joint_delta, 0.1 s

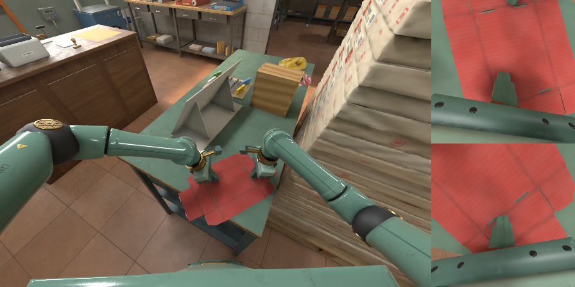R joints 32 28 -40 97 83 -113 -12, 438 -166 15, 2 17 -98, 100 -1 1, 0. L joints 80 20 -115 88 98 -39 -15, 428 -12 17, -1 -48 -88, -100 1 0, 0. Torso joints 377. Base. Head -2 50. Camera 128 -3 590, 64 -2 -77, -3 -100 0

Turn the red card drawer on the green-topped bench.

R492496496502497504518500 L492501508478534484450501 B500500500
